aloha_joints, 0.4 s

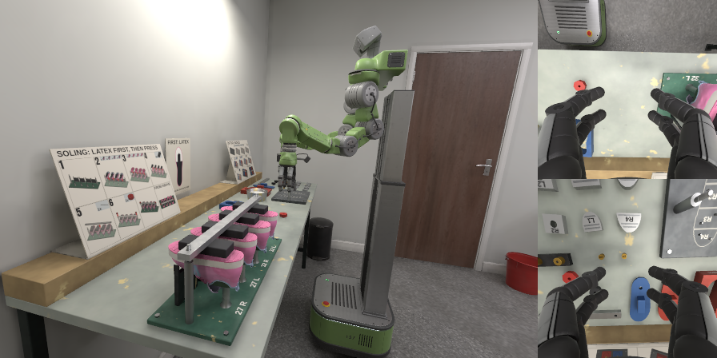R joints 20 9 44 46 43 -123 -67, 541 -366 932, 0 1 -100, 0 100 1, 59, tips 19 -37 147, 18 37 146, -18 37 147, -18 -37 147. L joints 42 -26 75 62 56 -143 -75, 363 445 996, 0 0 -100, -1 100 0, 64, tips 18 40 146, 18 -40 147, -18 -40 146, -18 40 146. Torso joints 824. Base. Camera 183 1464 1219, 24 -95 -18, -97 -26 5
[0.727, -0.462, 1.306, 1.083, 0.981, -2.491, -1.312, 0.51, 0.018, 0.040, 0.146, 0.018, -0.040, 0.147, -0.018, -0.040, 0.146, -0.018, 0.040, 0.146, 0.352, 0.155, 0.769, 0.807, 0.751, -2.152, -1.177, 0.47, 0.019, -0.037, 0.147, 0.018, 0.037, 0.146, -0.018, 0.037, 0.147, -0.018, -0.037, 0.147, 0.824, 0.000, 0.000, 0.000]

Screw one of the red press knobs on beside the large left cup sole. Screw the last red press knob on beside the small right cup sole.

[0.730, -0.458, 1.304, 1.081, 0.982, -2.490, -1.315, 0.51, 0.018, 0.040, 0.146, 0.018, -0.040, 0.147, -0.018, -0.040, 0.146, -0.018, 0.040, 0.146, 0.350, 0.152, 0.772, 0.808, 0.751, -2.153, -1.174, 0.47, 0.019, -0.038, 0.147, 0.018, 0.037, 0.146, -0.018, 0.037, 0.146, -0.018, -0.037, 0.147, 0.824, 0.017, -0.084, -0.001]
